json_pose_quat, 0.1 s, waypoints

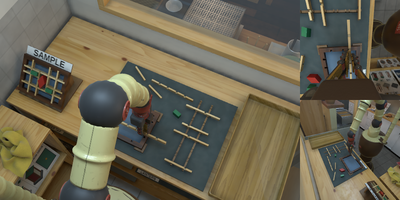R 434 145 102, -7 -3 -100, -98 -17 7, 7. Camera 77 -187 1352, 35 28 -89, 59 -81 -2
{"arm": {"position": [0.434, 0.145, 0.102], "rotation": [0.034, 0.764, -0.644, -0.017], "gripper": 0.007}}

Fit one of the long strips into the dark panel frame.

{"arm": {"position": [0.425, 0.205, 0.096], "rotation": [0.036, 0.764, -0.643, -0.030], "gripper": 0.000}}
